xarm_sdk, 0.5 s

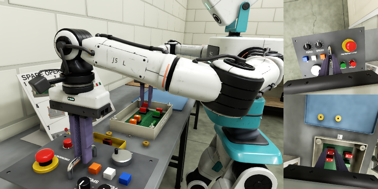R 426 -146 51, 0 0 -100, -97 25 0, 31. L 516 459 127, 0 0 -100, 97 -26 0, 12. Base. Camera 336 829 407, 11 -95 -30, -99 -13 3
right.set_servo_cartesian([426.4, -145.6, 51.0, -179.9, -0.1, -104.8])
right.set_gripper_position(204)
left.set_servo_cartesian([516.1, 459.5, 127.4, -179.8, 0.2, 74.9])
left.set_gripper_position(77)
base.move(0.0, 0.0, 0.0)

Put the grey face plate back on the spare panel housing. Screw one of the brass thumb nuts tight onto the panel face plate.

right.set_servo_cartesian([426.2, -145.6, 32.6, -179.8, -0.1, -104.7])
right.set_gripper_position(140)
left.set_servo_cartesian([515.6, 459.0, 130.5, -179.8, 0.2, 74.9])
left.set_gripper_position(0)
base.move(-0.1, 0.0, 0.0)
